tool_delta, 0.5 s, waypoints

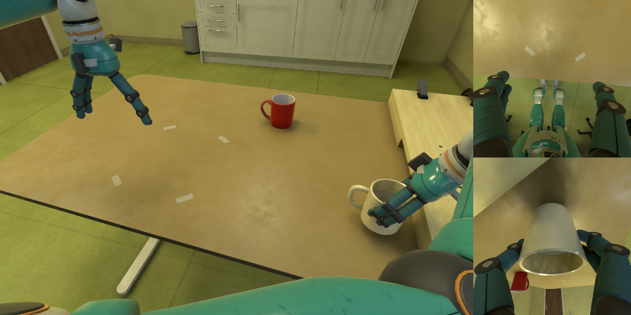R 300 433 373, -30 91 29, -69 0 -72, 71, tips 0 -45 145, 12 43 146, -12 42 146. L -260 279 492, 0 100 0, 96 0 -27, 126, tips 0 75 145, 12 -74 147, -12 -74 147. Camera 1239, -1 63 78, 100 2 0

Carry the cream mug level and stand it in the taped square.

R493500485500500500486t500536492i500468493m500469493 L500500500
